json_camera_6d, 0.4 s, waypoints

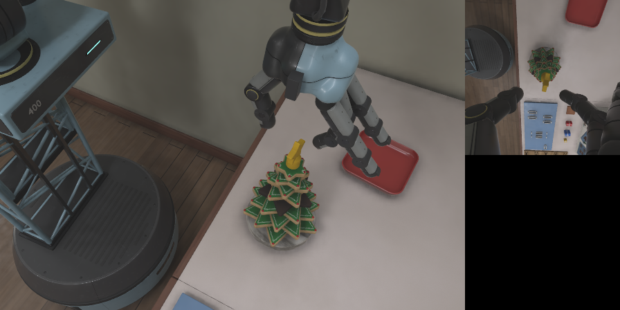R 97 -42 574, 0 58 81, 89 37 -27, 63, tips 0 -46 176, 30 123 159, 0 41 178, -30 123 159. Camera 759, 0 -58 -81
{"arm": {"position": [0.097, -0.042, 0.574], "rotation": [0.458, -0.722, 0.519, 0.889, 0.373, -0.265], "gripper": 0.063, "thumb": [0.000, -0.046, 0.176], "index": [0.030, 0.123, 0.159], "middle": [0.000, 0.041, 0.178], "ring": [-0.030, 0.123, 0.159]}}

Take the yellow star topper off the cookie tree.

{"arm": {"position": [0.105, -0.043, 0.575], "rotation": [0.575, -0.665, 0.477, 0.818, 0.469, -0.332], "gripper": 0.042, "thumb": [0.000, -0.033, 0.176], "index": [0.030, 0.125, 0.157], "middle": [0.000, 0.030, 0.178], "ring": [-0.030, 0.125, 0.157]}}
